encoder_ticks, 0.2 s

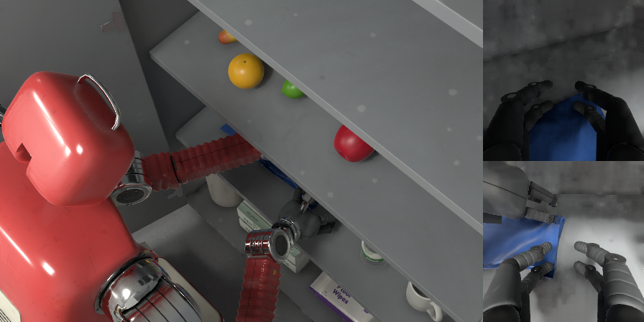R joints 18 20 -32 109 -18 -47 132, 589 -144 442, 83 9 -54, 11 -99 0, 34, tips 19 -25 146, 18 25 147, -18 25 147, -18 -26 147. L joints 46 -13 -26 65 -5 -45 98, 730 -75 441, 69 -30 -66, -39 -92 0, 34, tips 18 25 147, 18 -25 147, -18 -25 146, -18 25 147. Torso joints 145. Camera 30 -637 2071, 27 38 -88, 72 -69 -8
2250,2279,1687,3288,1844,1509,3545,34,19,-25,146,18,25,147,-18,25,147,-18,-26,147,2569,1905,1750,2789,1990,1533,3162,34,18,25,147,18,-25,147,-18,-25,146,-18,25,147,145

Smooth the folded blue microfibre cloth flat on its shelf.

2255,2309,1690,3289,1865,1517,3552,34,19,-25,147,18,25,147,-18,25,147,-18,-24,146,2579,1887,1741,2755,1963,1545,3187,34,18,25,147,18,-25,147,-18,-25,147,-18,31,148,144
